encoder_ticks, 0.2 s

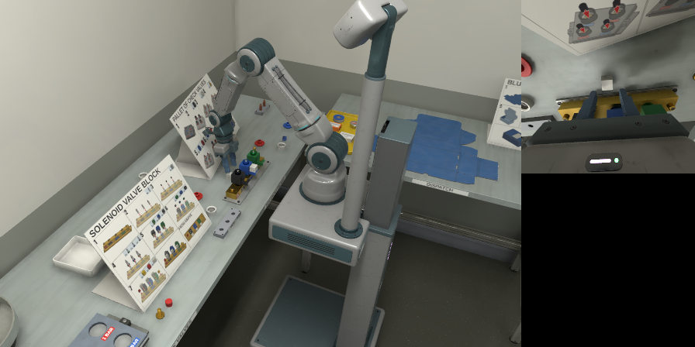R joints 2 39 -11 115 9 37 -17, 470 -81 59, -17 1 -98, -2 -100 0, 41. Torso joints 611. Base. Camera -262 1230 1148, 33 -73 -60, -91 -42 1
2067,2493,1925,3356,2149,2466,1856,41,611,0,0,2048

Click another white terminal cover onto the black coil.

2068,2511,1929,3352,2153,2452,1857,41,611,0,0,2048
